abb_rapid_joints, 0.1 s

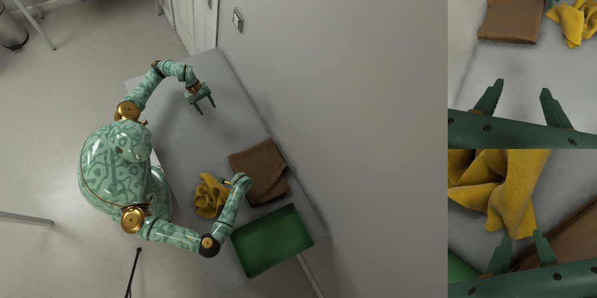R joints 122 34 -105 92 -110 99 -139, 586 -171 839, 0 0 -100, 27 96 0, 35. L joints 84 58 -27 123 135 -116 20, 505 223 1007, 38 -48 -79, -92 -27 -28, 60. Torso joints 151. Base. Camera 391 -391 2224, 12 31 -94, 98 -19 6
T_ROB_R: MoveAbsJ [121.7,33.9,-105.0,92.3,-109.7,99.0,-138.7], vmax, fine, tool0;
T_ROB_R: g_MoveTo 35.5;
T_ROB_L: MoveAbsJ [83.9,57.6,-27.0,123.2,135.0,-116.3,20.5], vmax, fine, tool0;
T_ROB_L: g_MoveTo 59.7;
Set_torso [150.7];
Set_base [0.0,0.0,0.0];

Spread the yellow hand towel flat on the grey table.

T_ROB_R: MoveAbsJ [121.0,33.8,-105.1,92.3,-110.0,98.4,-138.2], vmax, fine, tool0;
Set_base [0.1,-0.1,0.0];
